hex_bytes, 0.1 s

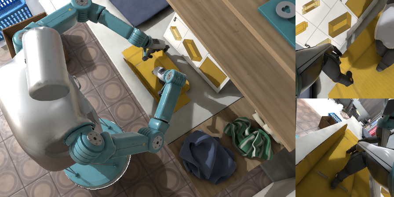R -6 1346 602, 0 100 0, -56 0 83, 78, tips 15 -17 119, 15 108 123, 6 44 74. L -18 1331 741, -8 100 -4, -90 -9 -44, 35, tips 15 -13 112, 15 -82 113, 6 -44 74. Base. Camera 2155, -5 93 35, 100 5 0

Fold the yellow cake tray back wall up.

8008008008008008005898008008008008008008008008008088607CA800800800A3680080080080C80A807800800800800800800
